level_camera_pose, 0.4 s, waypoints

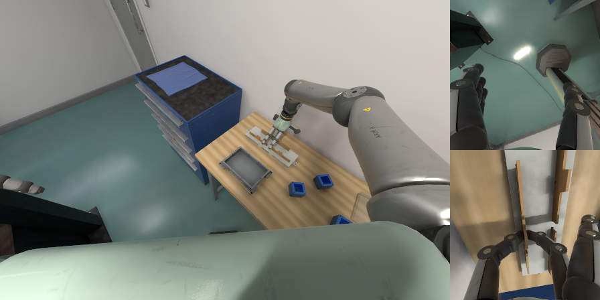R 292 671 543, -8 99 -8, -72 -11 -69, 0, tips 0 -8 143, 23 92 138, 0 6 145, -23 92 138. L -486 313 107, 0 100 0, 100 0 7, 126, tips 0 76 145, 23 -74 147, 0 -74 147, -23 -74 147. Base. Camera 719, 0 83 56, 100 0 0
R573668386492599492428489431000t500500500i500500500m500500500r500500500 L378578277500600500600500507126t500500500i500500500m500500500r500500500 B500500500

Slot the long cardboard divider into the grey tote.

R568656381491599492428488431000t500528481i500493504m500459467r500493504
